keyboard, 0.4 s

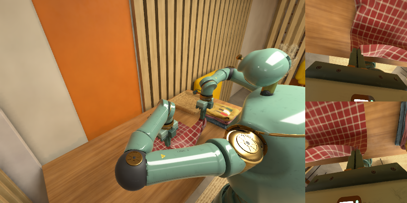R 270 531 701, -5 100 -5, 74 7 66, 2. L 40 533 503, 5 100 4, 75 -7 66, 1. Base. Camera 1477, -3 50 87, 100 6 0

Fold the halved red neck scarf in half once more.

R> a11 f5 w13 x2 L> a10 f5 w12 x1
